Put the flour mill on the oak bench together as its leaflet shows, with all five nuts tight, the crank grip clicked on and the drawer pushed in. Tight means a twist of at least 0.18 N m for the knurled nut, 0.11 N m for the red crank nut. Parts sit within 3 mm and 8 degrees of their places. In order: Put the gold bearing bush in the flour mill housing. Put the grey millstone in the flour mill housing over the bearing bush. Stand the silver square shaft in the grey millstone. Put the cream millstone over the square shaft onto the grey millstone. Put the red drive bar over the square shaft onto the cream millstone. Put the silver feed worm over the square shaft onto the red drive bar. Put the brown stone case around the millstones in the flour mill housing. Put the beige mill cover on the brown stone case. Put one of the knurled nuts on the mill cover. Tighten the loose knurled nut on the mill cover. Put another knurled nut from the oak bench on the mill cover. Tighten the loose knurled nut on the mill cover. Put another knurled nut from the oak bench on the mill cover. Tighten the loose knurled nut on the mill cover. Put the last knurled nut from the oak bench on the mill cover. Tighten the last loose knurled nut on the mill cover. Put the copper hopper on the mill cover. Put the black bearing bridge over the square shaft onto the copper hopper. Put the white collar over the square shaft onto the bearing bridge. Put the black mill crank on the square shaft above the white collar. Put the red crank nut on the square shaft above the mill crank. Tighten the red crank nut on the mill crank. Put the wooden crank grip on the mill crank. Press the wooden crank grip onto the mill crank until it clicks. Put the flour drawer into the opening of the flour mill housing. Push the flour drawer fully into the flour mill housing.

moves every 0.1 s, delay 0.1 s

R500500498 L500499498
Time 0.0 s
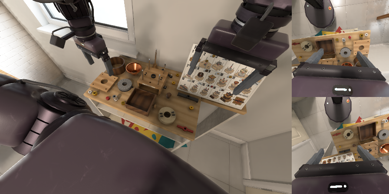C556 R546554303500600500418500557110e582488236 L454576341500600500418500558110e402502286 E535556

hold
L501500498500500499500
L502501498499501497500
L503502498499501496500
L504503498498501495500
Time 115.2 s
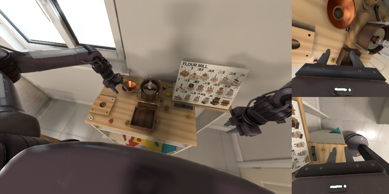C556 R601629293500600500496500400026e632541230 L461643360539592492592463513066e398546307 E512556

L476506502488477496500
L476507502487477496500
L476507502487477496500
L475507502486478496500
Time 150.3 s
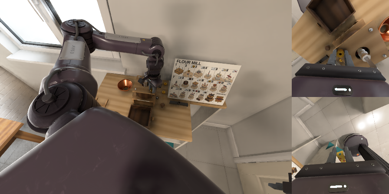C556 R617629236500600500446500416026e612541165 L511639359500600500459500591024e442547349 E543556

L499500499500552500500e503495501
L499499499500552500500
L499500499500552500500
L499500499500552500500
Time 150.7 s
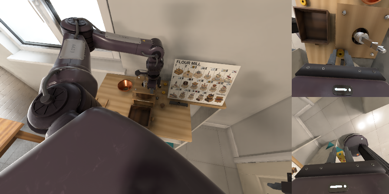C556 R617630236500600500446500416026e612541166 L511640359500600500527500596024e442547349 E543556

L499500499500552500500e504496501
Re501501502 L499500499500552500500
L499500499500552500500e505493501
Re501501502 L499500499500552500500
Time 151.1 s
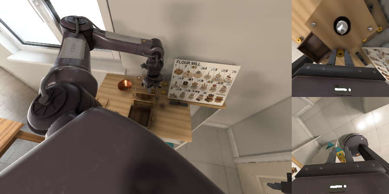C556 R617630236500600500446500416026e612541166 L511640359500600500588500547024e442545349 E543556

L499500499500552500500
L499500499500552500500e505494500
Re501497502 L499500499500552500500
L499499499500551500500
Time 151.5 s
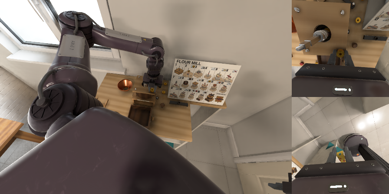C556 R617629236500600500446500416026e611540165 L511638359500600500592500460024e444540349 E543556

L499500499500551500500
L499500499500552500500
L499500499500552499500
L499500499500552499500
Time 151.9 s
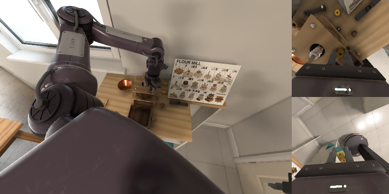C556 R617629236500600500446500416026e612540165 L511639359500600500535500406024e444539349 E543556

L499500499500552500500
L499500499500552500500
L499500499500552500500
L499500499500552500500
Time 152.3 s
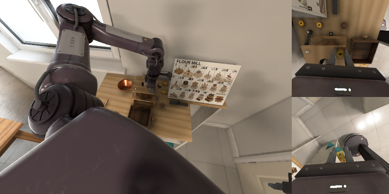C556 R617629236500600500446500416026e612540165 L511639359500600500467500406024e445538349 E543556

L499500499500552500500
L499500499500549500515
L499500499500533500511
hold
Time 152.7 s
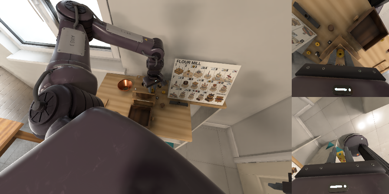C556 R617629236500600500446500416026e611540165 L511639359500600500410500457024e446536349 E543556

L499500499500484500500
L499499499500460500500
L499499500500450500500
L499499500500448500500
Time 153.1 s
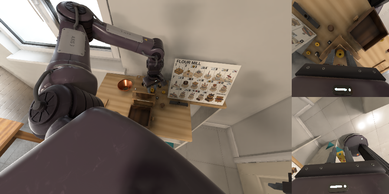C556 R617629236500600500446500416026e611540165 L511639359500600499419500441035e445537349 E543556

L499499500500448500500
L500500499500448500500e500504501
L499500499501448500500
L499499500501448500500
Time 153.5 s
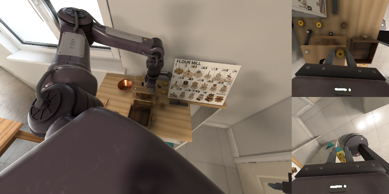C556 R617629236500600500446500416026e611540165 L511639359500600499487499401035e444541349 E543556

L499499499500449500500
L499499499500449500500e503503501
L499500500500448500500
L500500500500448499500
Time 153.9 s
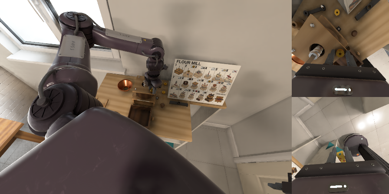C556 R617630236500600500446500416026e612540166 L511640359500600500569500428035e443544349 E543556

L499500499500448500500
L499499499500448500500e502502500
L499499499500448500500
L499498499500449500500
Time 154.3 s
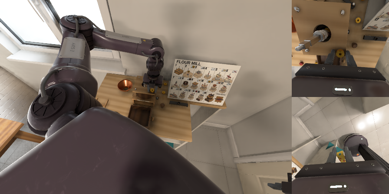C556 R617629236500600500446500416026e612540165 L511639359501600500599499490035e443544349 E543556

L499499499500449500500
L499500499500448500500e503501501
L499500499500448500500
L499500500500448500500
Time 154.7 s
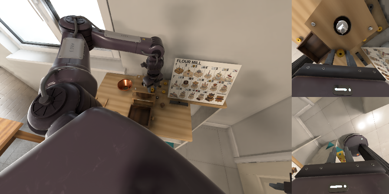C556 R617628236500600500446500416026e611540165 L511638359500600500577500564035e442545349 E543556

L499500499499448500500
L499499499500448500500
L499499499500448500500e503501500
L499499499500448500500
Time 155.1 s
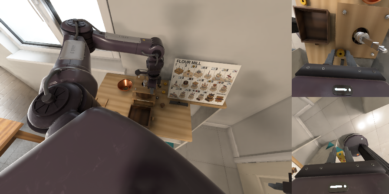C556 R617629236500600500446500416026e611540165 L511639359500600500497500600035e442548349 E543556

L499500500500449500500
Re501499502 L499500499500452500475e503497501
L499499499500466500500
L500499499500483500500
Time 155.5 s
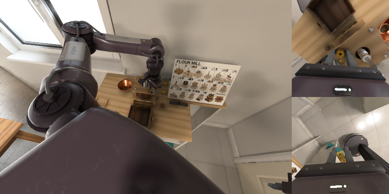C556 R617629236500600500446500416026e612540165 L511639359500600500435500576035e442548349 E543556

L499500499
L499499499500499500500
L499499499
hold
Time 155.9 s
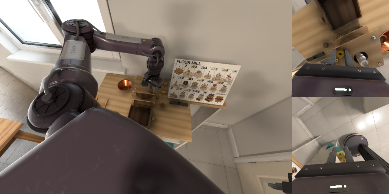C556 R617629236500600500446500416026e611540165 L511639359499600500424500565025e442548349 E543556

hold
hold
L499499499500522499500
L499499499500545499500e502496500
L499499499500551500500
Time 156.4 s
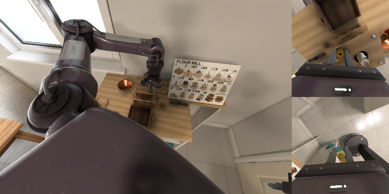C556 R617629236500600500446500416026e611540165 L511639359500600500434500575025e442548349 E543556

L499499499500551500500
L499499499500552500500
L499499499500552500500e504495501
Re501500501 L499499499500552500500
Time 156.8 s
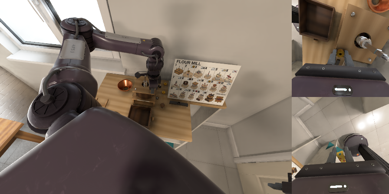C556 R617629236500600500446500416026e611540165 L511639359500600500507500600025e442547349 E543556

L499499499500552500500e504495501
Re501500501 L499499499500552500500
L499499499500552500500e505493501
Re501501501 L499499499500552500500
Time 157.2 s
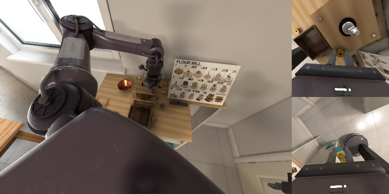C556 R617629236500600500446500416026e611540165 L511640359500600500577500564025e442545349 E543556

L499499499500552500500e505493501
Re501499502 L499499499500552500500
L499499499500552500500
L499499499500552500500e503493500
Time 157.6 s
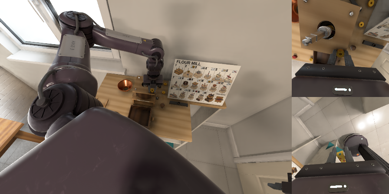C556 R617629236500600500446500416026e611540165 L511639359500600500599500489025e443542349 E543556

L499499499500552500500
L499499499501551500500
L499499499500551499500
L499499499500552500500e506494501
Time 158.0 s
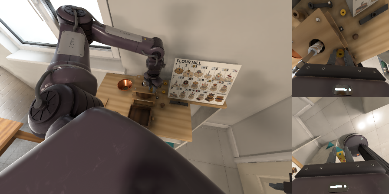C556 R617628236500600500446500416026e611540165 L511638359500600500562500421025e444539349 E543556

L499499499500552500500
L499499499500552500500e502501501
L499499499500552500500
L499499499500552500500
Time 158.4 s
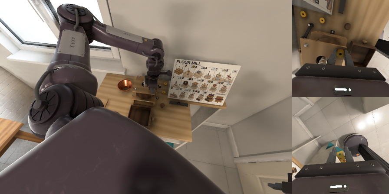C556 R616629236500600500446500416026e611540166 L511640359500600500486500401025e445539349 E543556

L499499499500552500500
L499499499500552500500e503502501
Re501501501 L499499499500549500515
L499499499500533500510
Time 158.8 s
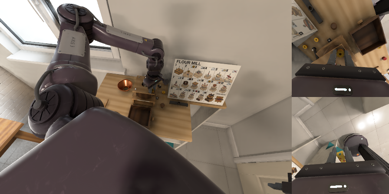C556 R616630236500600500446500416026e611540166 L511640359500600500419500441025e445539349 E543556

hold
L499499499500484500500
L499500499500460500500e501502501
L499500499500450500500
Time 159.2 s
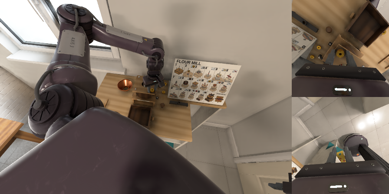C556 R617629236500600500446500416026e611540165 L511639359500600500410500457035e445539349 E543556

L500499500500448499500
L499500500500448500500
L499500500500448500500
L499499499500448500500e501501500
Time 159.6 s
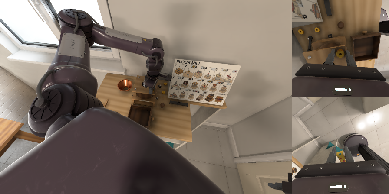C556 R617629236500600500446500416026e612540166 L511640359500600500476500403035e444542349 E543556

L499499499500448500500
L500499499500449500500
L499499499500449500500
L499499500500448500500
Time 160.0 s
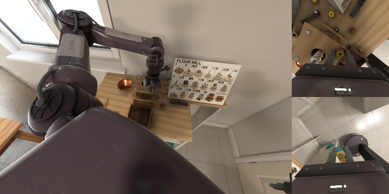C556 R617628236500600500446500416026e611540165 L511638359500600500553499415035e443543349 E543556

L499500500500448500500e502503501
L499500499500448500500
L499500499500448500500
L499500499500448500500
